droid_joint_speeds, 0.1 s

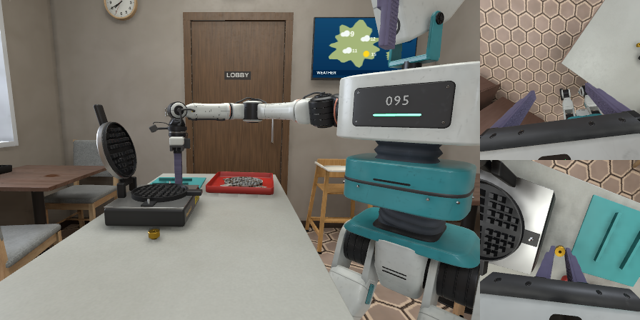R joints 75 91 -76 75 -89 90 -163, 346 -655 60, 0 0 -100, -55 -84 0, 26. L joints 130 22 -95 62 -60 115 -134, 475 157 387, 0 0 -100, 0 -100 0, 128. Torso joints 334. Base. Camera 829 217 290, -67 -73 -15, -74 67 1

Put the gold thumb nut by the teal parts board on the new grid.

[0.09, 0.00, 0.16, 0.03, -0.08, 0.21, -0.09, 1.00, 0.00, 0.00, 0.00, 0.01, 0.00, 0.00, 0.00, 0.00, 0.000, 0.000, 0.000, 0.00]
